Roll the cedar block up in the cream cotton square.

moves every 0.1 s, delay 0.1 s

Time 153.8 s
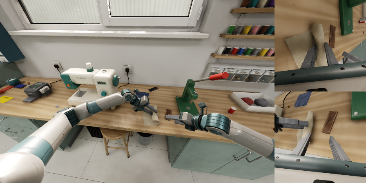C537 R556632348462570560584553491064e653598263 L533641369572569506569428492029e408604328

L498500500500499503515
L496501500501499506509
L492501501501500510500
L489503501502500512506
L486502501502500513500
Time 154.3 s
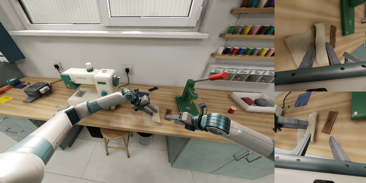C537 R556632348462570560584553491064e653598263 L532641369569572507573432492037e409602330

L486501500502500513507
L487500500501500513500
L488497500501500514500
L491490500502500518500
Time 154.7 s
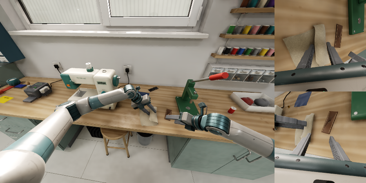C537 R556632348462570560584553491064e653598263 L528641369557582508582443491044e411596333

L494482500503500523497
R500499499 L498477499503500529500
L500478499503500531500e561448524
L500483499503500524500e549461516
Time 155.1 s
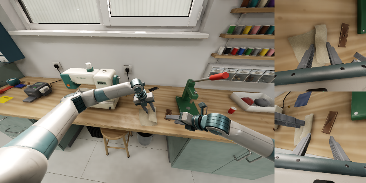C537 R556632348462570560584553491064e653598263 L526637370535593510593466490042e421585339

hold
hold
hold
hold
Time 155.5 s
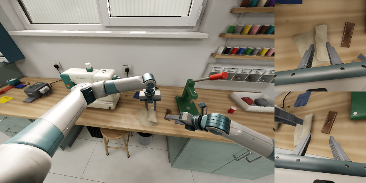C537 R556632348462570560584553491064e652598263 L526633369515598513598486489042e433575343

hold
hold
L505503498501500511505
L510507497502500523504
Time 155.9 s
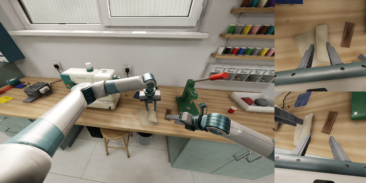C537 R556632348462570560584553491064e653598263 L526633369515598513598486489042e433575343

L516511496503500532500
L516513497504500534500
L511515497504500531500e585486487
L506516497504500526500e572488484
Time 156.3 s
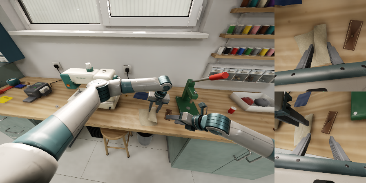C537 R556632348462570560584553491064e652598263 L530637369485598515598517489046e457570343

L500513499504500518500e548492487
L497509500503500510500e526498492
L493505500e506501498
L490502500e496500502
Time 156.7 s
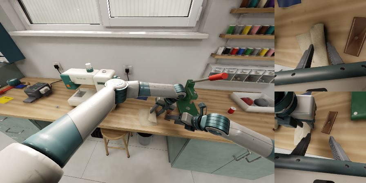C537 R556633348462570560584553491064e652598263 L532642369461590518591541491046e475568340

L489500500500500498500
L489499500499500495495
L492500500498500487500
L496501500497500479491
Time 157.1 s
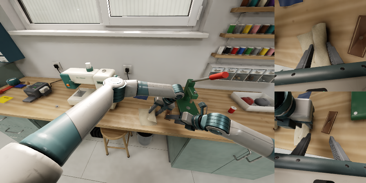C537 R556632348462570560584553491064e652598263 L529642369462591518591540491045e472566341

L499503499497500472500
L502503499497500471497
L503502499497500477500
L503501499498500485490
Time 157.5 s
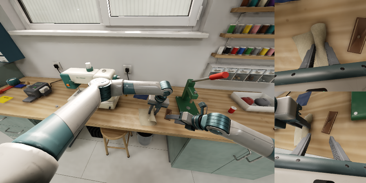C537 R556631348462570560584553491064e652598263 L528643369489598516599513490033e452570344

L502500499499500493490
hold
hold
hold
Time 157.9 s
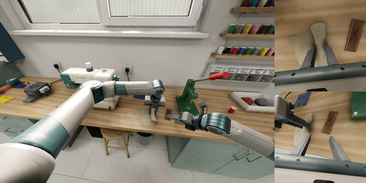C537 R556631348462570560584553491064e653598263 L529643369501599514599500490029e445573344

L499500499500500500505
hold
L499500499500500497500
L499500499499500491500
L498499499498500482500
L496498500497500473500e440525491
